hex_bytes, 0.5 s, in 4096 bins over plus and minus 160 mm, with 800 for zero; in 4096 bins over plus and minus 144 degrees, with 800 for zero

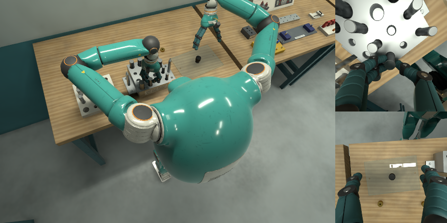R 271 724 772, 14 94 -31, -91 0 -41, 126, tips 0 -75 146, 12 74 147, -12 74 147. L -20 807 578, 0 100 0, 94 0 -34, 14, tips 0 15 145, 12 -17 146, -12 -15 146. Base. Camera 1771, 7 89 44, 100 -8 0

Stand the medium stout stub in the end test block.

8008008008008008000008008008008008008008008008007FA8037EF800800800DD38008D884F80074F838800758837800800800
